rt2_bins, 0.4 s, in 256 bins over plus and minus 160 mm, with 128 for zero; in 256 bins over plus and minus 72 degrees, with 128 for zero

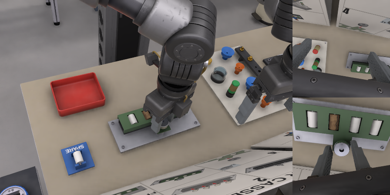R 532 -123 57, 0 0 -100, -42 91 0, 36. L 631 44 178, 0 0 -100, 0 -100 0, 110. Camera 856 -351 635, -54 29 -79, 33 94 12

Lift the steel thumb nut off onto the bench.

0 128 128 128 128 128 127 254 128 128 128 128 128 128 0
